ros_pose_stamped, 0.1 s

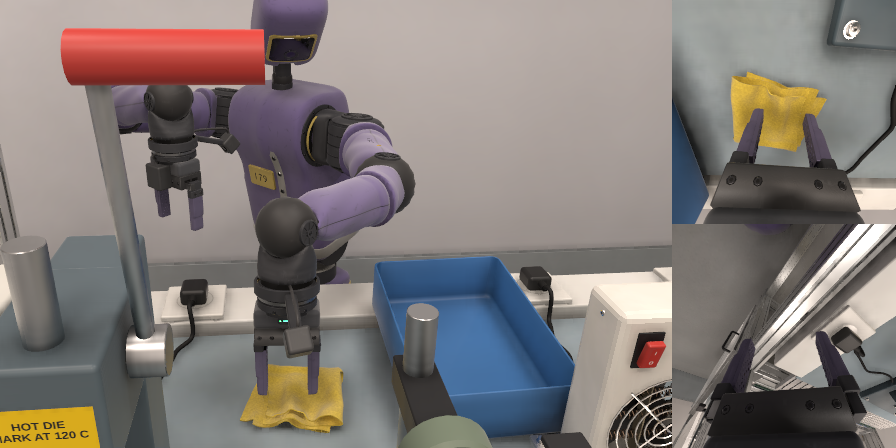R 355 47 110, 0 0 -100, 0 100 0, 68. L 477 382 39, 11 9 -99, 66 -75 0, 44. Camera 870 755 468, -72 -57 -40, -62 78 2
right_pose: {position: {x: 0.3553, y: 0.0468, z: 0.1100}, orientation: {x: 0.000, y: -1.000, z: 0.001, w: 0.001}}
right_gripper: {position: 0.0680}
left_pose: {position: {x: 0.4765, y: 0.3817, z: 0.0394}, orientation: {x: -0.932, y: -0.354, z: -0.069, w: 0.024}}
left_gripper: {position: 0.0439}

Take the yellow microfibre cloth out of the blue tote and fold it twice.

right_pose: {position: {x: 0.3553, y: 0.0468, z: 0.1099}, orientation: {x: 0.000, y: -1.000, z: 0.001, w: 0.001}}
left_pose: {position: {x: 0.4859, y: 0.3777, z: 0.0489}, orientation: {x: -0.932, y: -0.353, z: -0.076, w: 0.031}}
